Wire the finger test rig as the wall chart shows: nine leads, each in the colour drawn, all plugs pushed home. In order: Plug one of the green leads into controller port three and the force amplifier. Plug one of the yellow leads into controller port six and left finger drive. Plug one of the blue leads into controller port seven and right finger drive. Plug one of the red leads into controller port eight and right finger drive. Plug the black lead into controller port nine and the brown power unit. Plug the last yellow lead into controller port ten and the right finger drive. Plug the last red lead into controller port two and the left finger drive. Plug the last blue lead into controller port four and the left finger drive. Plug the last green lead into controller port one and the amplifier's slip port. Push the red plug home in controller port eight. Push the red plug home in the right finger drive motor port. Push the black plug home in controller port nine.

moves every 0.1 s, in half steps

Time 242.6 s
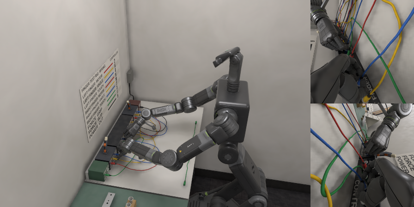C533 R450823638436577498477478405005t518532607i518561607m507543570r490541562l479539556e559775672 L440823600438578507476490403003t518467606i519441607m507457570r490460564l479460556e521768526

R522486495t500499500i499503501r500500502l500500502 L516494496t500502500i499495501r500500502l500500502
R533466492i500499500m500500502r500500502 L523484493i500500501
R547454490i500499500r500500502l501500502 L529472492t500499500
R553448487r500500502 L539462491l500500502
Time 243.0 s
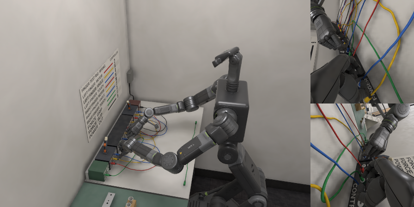C533 R456819637436577498476478405007t518531607i518563608m506544574r490541564l479539558e565777678 L444821599438578507476490403008t518469606i518437608m507456574r490460566l478460558e522769521

R549450488l500500502 L543454490
R533466490l500500501 L543454488
R519478493 L537460491
L525472493
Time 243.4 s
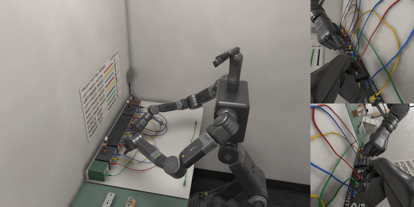C533 R463811635436577498476478405007t518531607i518563608m506544574r490541566l478539559e570777684 L452813597438578507476489403007t517469606i518437608m507456574r490460566l478460559e524768513

R504496499 L516484496
hold
hold
hold
B499501500
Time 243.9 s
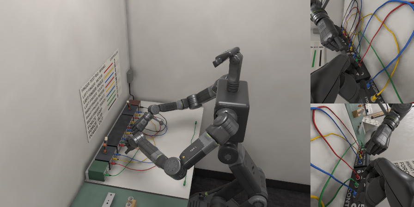C533 R463811635436577498476478405007t518531607i518563608m506544574r490541566l478539559e570777685 L454811597438578507476490403007t517469606i518437608m507456574r490460566l478460559e524768511

B491507499
B481516497
L507494495 B475521497
B478519497
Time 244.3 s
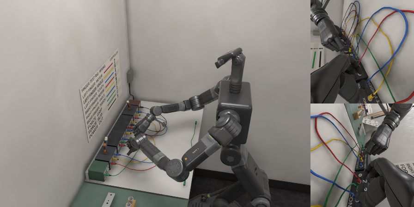C533 R468811630436577498476478406007t518531607i518563608m507544574r490541566l478539559e576777678 L459811592438578507476489404007t517469606i518437608m507456574r490460566l478460559e529768504

B488510499
hold
hold
hold
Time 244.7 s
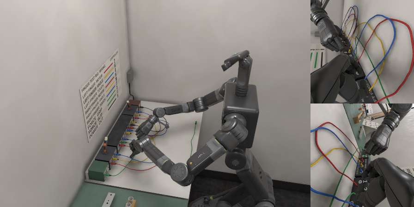C533 R471811626436577499476478406007t518531607i518563608m507544574r490541566l478539559e578777675 L462811588438578507475490404007t517469606i518437608m507456574r490460566l478460559e531768502

hold
hold
hold
hold
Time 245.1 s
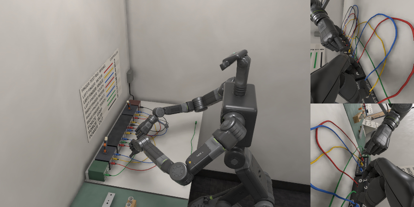C533 R471811626436577499476478405007t518531607i518563608m507544574r490541566l478539559e578777675 L462811588438578507475490404007t517469606i518437608m507456574r490460566l478460559e531768502

hold
hold
hold
R508498503500502500500 L506498497500498500500
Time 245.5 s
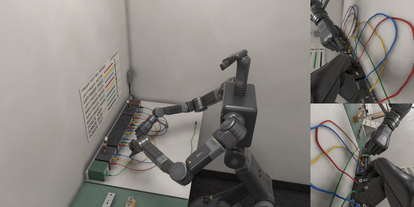C533 R471811626436577498476478406007t518531607i518563608m506544574r490541566l478539559e578777675 L461811588438578507475490404007t517469606i518437608m507456574r490460566l478460559e531768502

R519498508500506500500 L511498495500494500500
R539500521501516496500 L525502487500488502500
R557502533501524492500 L538502481500480502500
R568502542500528488500 L551504475502474502500
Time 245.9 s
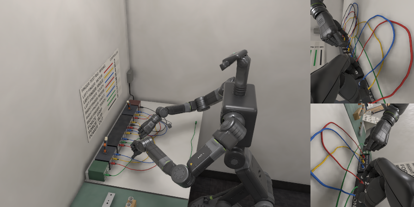C533 R477812630439579505466479408007t518531607i518563608m507544574r490541566l478539559e585778679 L465812586438578503483490402007t517469606i518437608m507456574r490460566l478460559e534770498

R572502543502530484500 L557504473502470502500
R572504545501532478500 L559506470502466504500
R572504545501532476500 L559506470502466504500
R570504545503530473500 L557506471502466502500
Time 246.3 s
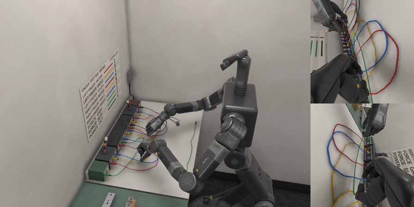C533 R492813640452586517445486417007t518531607i518563608m507544574r490541566l478539559e597781684 L477813580437577490505492400007t517469606i518437608m507456574r490460566l478460559e543777493

R570504545502530471500 L557506471500466502500
R570504545504530471500 L557506471500466502500
R572506545507530473500 L557506471501468504500
R573506547509530475500 L557506471502468502500
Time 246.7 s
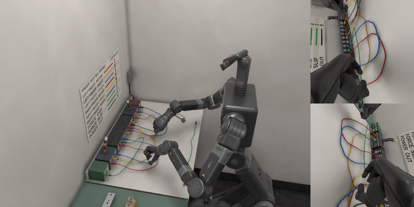C533 R505814648471592526430498429007t518531607i518563608m507544574r490541566l478539559e604780688 L487814574439577478525493403007t517469606i518437608m507456574r490460566l478460559e554784491

R572506545509528477500 L557506471502468502500
R572506545510528481500 L557506471500466502500
R570506545512528486500 L557506471500466502500
R572506545513528492500 L555506471500466502500
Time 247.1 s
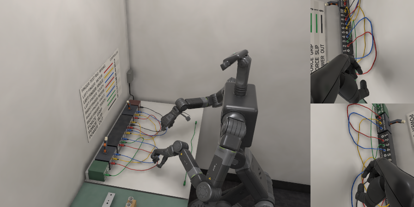C533 R522816659492592537417514447007t518531607i518563608m506544574r490541566l478539559e613778691 L500816567446576465549495413007t517469606i518437608m507456574r490460566l478460559e565790491

R572506545516528496500e560494510 L554508469500468502500
R574508543516528500500 L554508469501468504500
R574508543517528504500 L554508469501468504500
R574508545517528510500 L555506471500466502500
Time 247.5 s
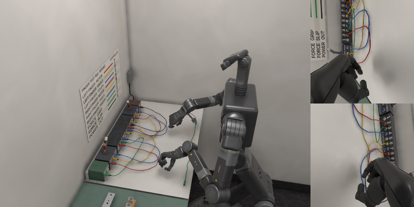C533 R537817669500588547408518465007t518531607i518563608m507544574r490541566l478539559e626776694 L511817561453576455567497426007t517469606i518437608m507456574r490460566l478460559e577794493

R573508547518530514500 L555506471500466502500
R572510545516530516500 L554506469502466502500
R572508545516530516500 L552508469502468502500
R574506545516530516500 L552508469500468502500
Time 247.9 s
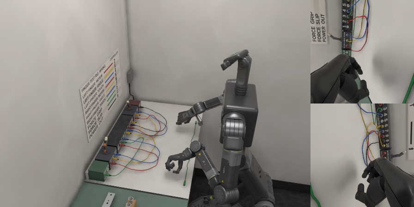C533 R552819679501583556401510487007t518531607i518563608m507544574r490541566l478539559e642771695 L523819554464576446582499443007t517469606i518437608m507456574r490460566l478460559e588796495

R572506545514530516500 L552508469500468502500
R572508545512530515500 L552508467500466502500
R570508545509532511500 L550508467502466502500e543502509
R568508546509530507500 L545506472502470500500e539500507
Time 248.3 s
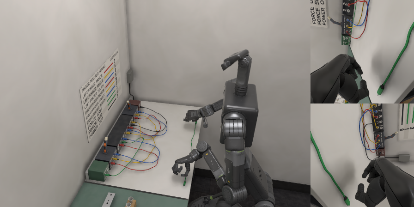C533 R567820688505578562400500508007t518531607i518563608m507544574r490541566l478539559e656765693 L534820548475576440593502464007t517469606i518437608m507456574r490460566l478460559e598797497

R560506541506528503500 L539506475500474500500e548500512
R542504529504520499500 L526504483500482500500e548500516
R524502517502512498500 L515504490500490500500e538500513
R509500507502506498500 Le519500508
